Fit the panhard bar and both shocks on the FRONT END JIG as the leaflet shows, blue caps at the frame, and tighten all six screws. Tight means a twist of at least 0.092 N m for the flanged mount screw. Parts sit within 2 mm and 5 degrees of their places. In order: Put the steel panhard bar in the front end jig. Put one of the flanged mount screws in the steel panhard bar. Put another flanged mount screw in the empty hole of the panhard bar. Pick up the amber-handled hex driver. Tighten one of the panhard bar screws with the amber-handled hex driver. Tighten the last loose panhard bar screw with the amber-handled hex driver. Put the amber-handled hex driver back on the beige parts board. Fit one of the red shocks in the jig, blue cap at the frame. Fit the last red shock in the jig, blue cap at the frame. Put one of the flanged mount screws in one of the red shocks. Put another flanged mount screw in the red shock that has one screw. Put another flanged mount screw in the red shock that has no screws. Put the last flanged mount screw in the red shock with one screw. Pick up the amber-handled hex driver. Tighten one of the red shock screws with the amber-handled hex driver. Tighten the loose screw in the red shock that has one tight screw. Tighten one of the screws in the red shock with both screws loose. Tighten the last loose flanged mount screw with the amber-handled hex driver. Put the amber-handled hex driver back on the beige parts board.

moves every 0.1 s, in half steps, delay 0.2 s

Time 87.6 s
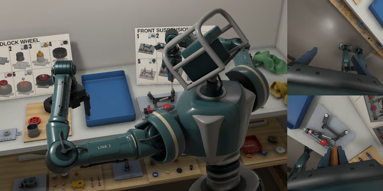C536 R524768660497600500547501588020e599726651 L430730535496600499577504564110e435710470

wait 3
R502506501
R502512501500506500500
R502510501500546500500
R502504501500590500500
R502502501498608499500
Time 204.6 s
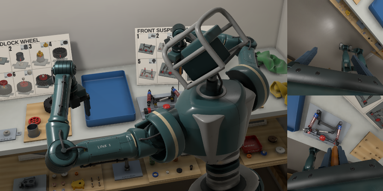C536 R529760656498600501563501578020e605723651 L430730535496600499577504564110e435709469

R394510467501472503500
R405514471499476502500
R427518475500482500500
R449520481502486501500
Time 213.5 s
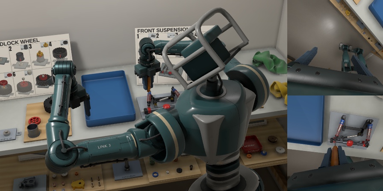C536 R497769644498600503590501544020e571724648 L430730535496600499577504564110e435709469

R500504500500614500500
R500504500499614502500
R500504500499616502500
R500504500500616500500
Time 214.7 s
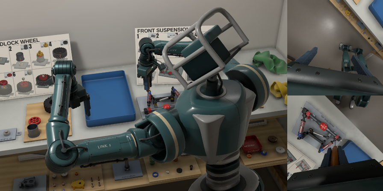C536 R498769640503600499446501416020e571725648 L430730535496600499577504564110e435709469

R500504500502616501500
R500504500502616501500
R502504501500614500500
R502504501500614500500
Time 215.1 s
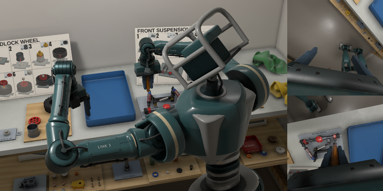C536 R496769640501600498401501486020e571726648 L430730534496600499577504564110e435709469

R503504499500614500500
R503504499500616500500
R500502500500608500500
R500498500498568499500
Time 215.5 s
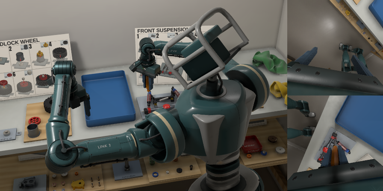C536 R495769641498600498425500566020e571728648 L430730535496600499577504564110e435709469

R500492500498516499500
R500492500500456500500
R500494500500410500500
R502498501500390500500
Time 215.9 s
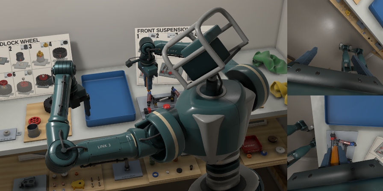C536 R495768642498600498451501587020e571728648 L430730535496600499577504564110e435709469

R501500503500388500500
R499500502500386500500
R498500499500386500500
R498500499502386501500
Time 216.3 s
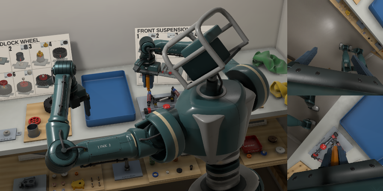C536 R496768641500600497403501524020e571727648 L430730535496600499577504564110e435709469

R498500499502386501500
R500500500500386500500
R500500500500386500500
R500500500500386500500
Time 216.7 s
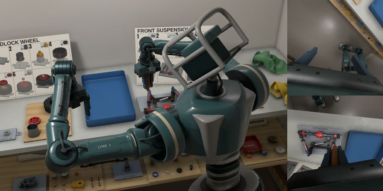C536 R497768640502600499419501442020e571726648 L430730535496600499577504564110e435709469

R500500500501386498500
R500500500501388498500
R498500499500386500500
R499500497500386500500
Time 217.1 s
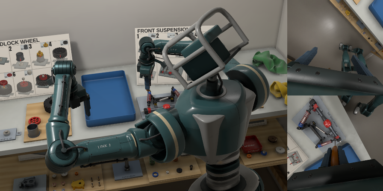C536 R499768641503600501492502400020e571725648 L430730535496600499577504564110e435709469

R501500498500386500500
R500500500500386500500
R500500500498386499500
R500500500498386499500
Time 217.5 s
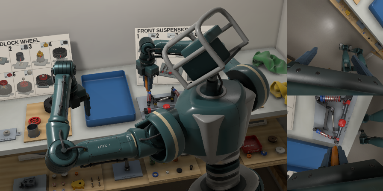C536 R499768642501600503570502429020e571724648 L430730535496600499577504564110e435709469

R501500498500386500500
R501500498502386501500
R500498500501386498500
R501498503501386498500
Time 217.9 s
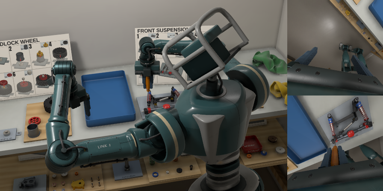C536 R498768643499600503600501507020e571724648 L430730535496600499577504564110e435709469

R500500500500386500500
R500500500500386500500
R500500500500394500500
R500500500500434500500
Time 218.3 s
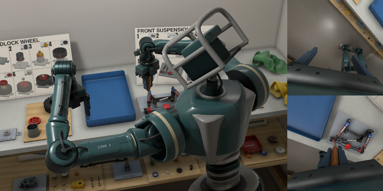C536 R496768644497600501559501581020e571723648 L430730535496600499577504564110e435709469

R503500499500476500500
hold
R500500500
hold
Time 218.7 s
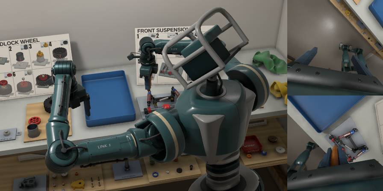C536 R496768643497600500522501598020e572723648 L430730535496600499577504564110e435709469

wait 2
R500506500
R499510502500508500500
R499508502500548500500
R499508502500590500500
R499508502500610500500
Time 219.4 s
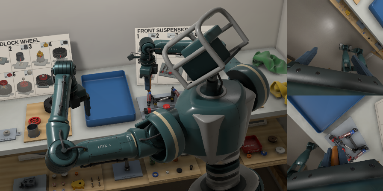C536 R496768643497600500524501597020e572724648 L430730534496600499577504564110e435709469

R499508502500616500500
R500506500500616500500
R498502499500614500500
R498502499500614500500
